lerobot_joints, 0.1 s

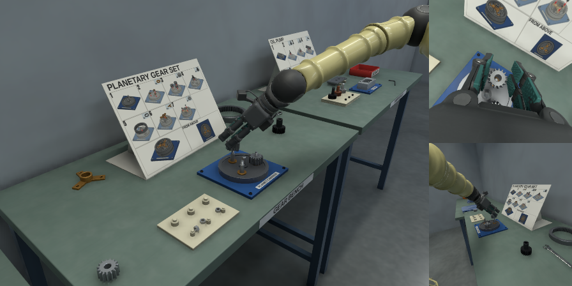R joints 120 45 60 119 63 53 72, 783 -118 110, 65 17 -74, 24 -97 0, 41. Torso joints 537. Base. Camera 292 634 530, 53 -72 -44, -81 -59 0
{"j1.pos": 120.2, "j2.pos": 45.1, "j3.pos": 60.3, "j4.pos": 119.3, "j5.pos": 63.4, "j6.pos": 53.1, "j7.pos": 72.1, "grip.pos": 36, "t1.pos": 537.4, "forward.pos": 0.0, "left.pos": 0.0, "turn_left.pos": 0.0}

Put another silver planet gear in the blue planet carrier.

{"j1.pos": 119.1, "j2.pos": 45.0, "j3.pos": 59.9, "j4.pos": 119.9, "j5.pos": 60.5, "j6.pos": 52.9, "j7.pos": 73.9, "grip.pos": 28, "t1.pos": 537.4, "forward.pos": 0.0, "left.pos": 0.0, "turn_left.pos": 0.0}
